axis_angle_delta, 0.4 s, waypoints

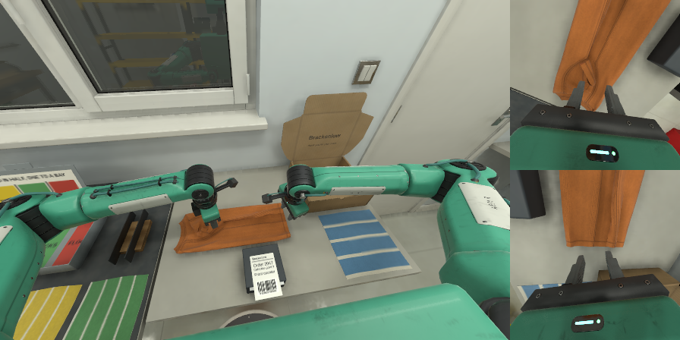R 470 -185 101, 18 -1 -98, 95 26 17, 40. L 470 85 116, 8 1 -100, -96 -27 -8, 40. Base. Camera 137 -13 647, 72 -11 -69, -15 -99 0

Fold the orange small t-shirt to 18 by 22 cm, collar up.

right position: -3.3 0.3 0.0; rotation: -0.18 -0.12 0.98 25.8
left position: 5.8 -8.5 0.6; rotation: -0.07 0.16 0.98 25.8
